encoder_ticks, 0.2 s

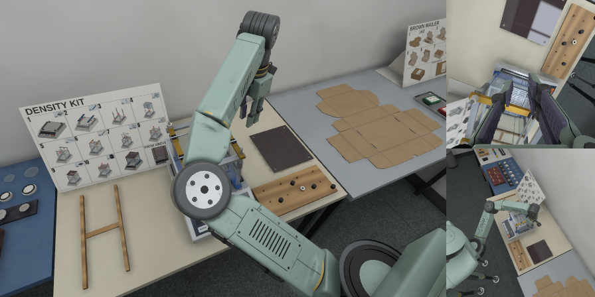R joints -34 115 68 89 64 110 21, 683 -133 1084, 1 0 -100, -100 -9 -1, 26. Torso joints 606. Base. Camera 325 251 1542, 50 -41 -76, -62 -79 1
1658,3360,2824,3060,2777,3300,2284,26,606,0,0,2048

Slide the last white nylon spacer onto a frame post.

1641,3342,2819,3187,2749,3250,2172,26,606,0,0,2048
